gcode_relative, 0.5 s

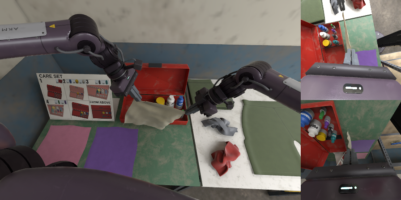R 494 -44 250, -15 55 -82, -96 -26 0, 2. L 434 171 345, 5 -43 -90, -100 1 -6, 2. Base. Head 17 52. Camera 128 23 758, 59 18 -79, 30 -96 0

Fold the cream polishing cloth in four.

T1 G91 G1 X12.7 Y-14.3 Z18.0 A-10.9 B-2.7 C0.7 S0.0
T2 G91 G1 X9.4 Y0.5 Z-32.0 A-5.5 B1.6 C8.6 S0.1
